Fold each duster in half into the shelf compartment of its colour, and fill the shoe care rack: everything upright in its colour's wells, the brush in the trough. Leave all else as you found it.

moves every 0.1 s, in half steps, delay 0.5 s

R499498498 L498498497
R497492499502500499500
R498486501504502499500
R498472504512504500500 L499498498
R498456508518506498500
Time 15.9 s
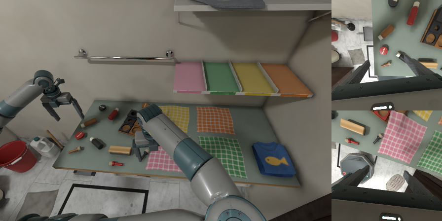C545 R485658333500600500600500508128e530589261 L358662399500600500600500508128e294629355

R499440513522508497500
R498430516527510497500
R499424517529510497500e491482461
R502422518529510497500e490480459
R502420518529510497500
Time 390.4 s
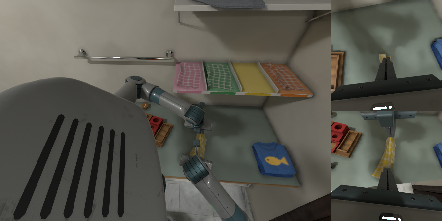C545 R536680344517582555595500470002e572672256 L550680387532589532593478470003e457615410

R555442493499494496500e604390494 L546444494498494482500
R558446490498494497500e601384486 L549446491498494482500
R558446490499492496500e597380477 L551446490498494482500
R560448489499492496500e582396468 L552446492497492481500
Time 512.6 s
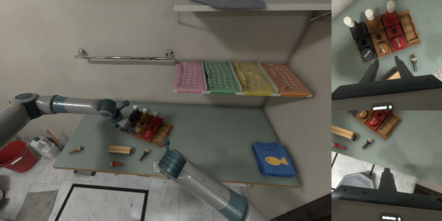C545 R500675329497593537600500507000e568635256 L438685392520595523578498438059e338610371

L396498470502524496500
L396498470502524496495e393472436
L395498471504522495500e395474428
L397498474504522495500e399474423
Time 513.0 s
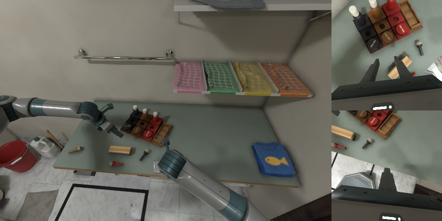C545 R500675329497593537600500507000e568635256 L420685388526594522569498428056e317609363

L398498476504522495500
L398498476502522496497
L398500476502522496500
L397502474504522495500
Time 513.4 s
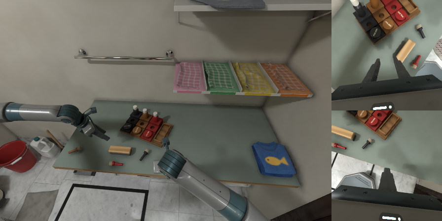C545 R500675329497593537600500507000e568635256 L402685383531593520558498419049e297605352

L398508476505520497500
L402516478503518498497
L406530481
L411540482
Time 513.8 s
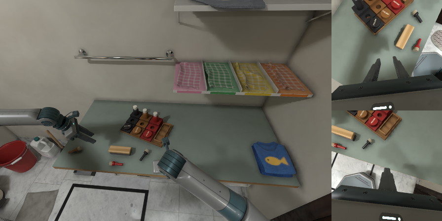C545 R500675329497593537600500507000e568635256 L385685379536591518547499412046e281601337

L420546483
L431544486500500500500
L446538487
L462528489500500500503
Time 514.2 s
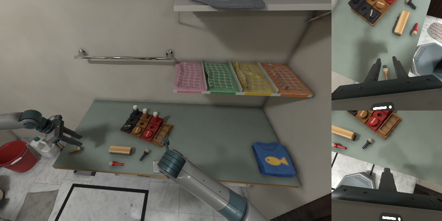C545 R500675329497593537600500507000e568635256 L367687376540590515536500407043e271597323

L478516493
hold
L499500498501500502496
hold
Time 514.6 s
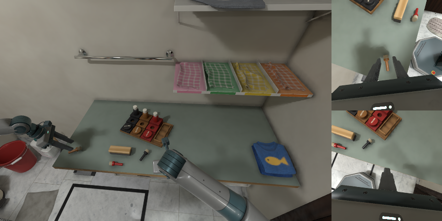C545 R500675329497593537600500507000e568635256 L354695373541590515535499406043e267595316

hold
hold
hold
hold
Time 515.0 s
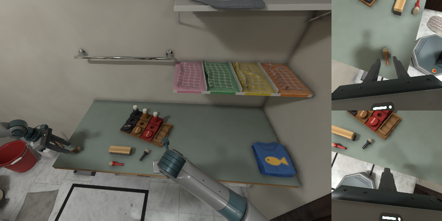C545 R500675330497593537600500507000e568635256 L350698372541590515535499406046e266595314

hold
hold
L503498498
L505498497
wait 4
